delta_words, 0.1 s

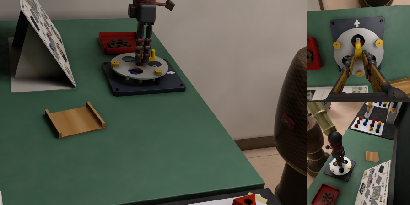R 10 603 1317, 0 100 0, 28 1 -96, 26. Camera 693, 4 51 86, 100 -9 0

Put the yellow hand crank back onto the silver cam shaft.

R right 1 down 4 tipaway 0 close 8
